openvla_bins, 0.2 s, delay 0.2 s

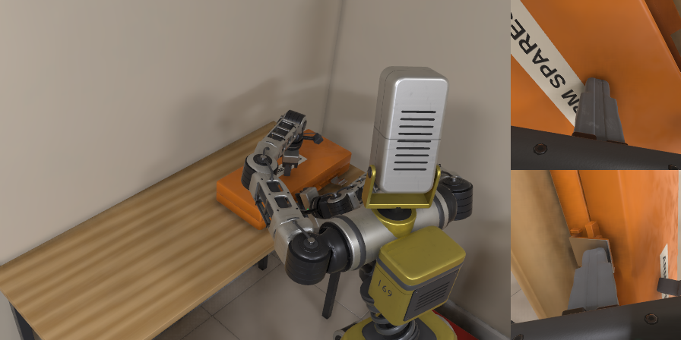R 104 117 1737, -62 7 78, -37 -91 -21, 0. L 102 5 1825, -6 70 71, -3 71 -70, 0. Base. Camera 1208, 6 -79 -61

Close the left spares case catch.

137 131 125 128 128 128 1 128 128 128 128 128 128 0 128 128 128
